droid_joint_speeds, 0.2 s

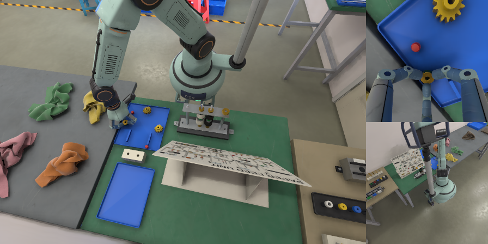R joints 42 23 116 15 32 -83, 298 -290 773, 0 0 -100, 87 49 0, 22, tips 0 -18 132, 17 9 132, -17 9 132. Torso joints 155. Base. Camera 626 71 1484, -47 -11 -88, -18 98 -3

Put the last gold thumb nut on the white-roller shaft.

[0.02, -0.16, 0.01, -0.05, 0.15, 0.01, 0.95, 0.000, 0.000, 0.000, 0.000, 0.000, 0.000, 0.000, 0.000, 0.000, 0.000, 0.000, 0.000, 0.00]
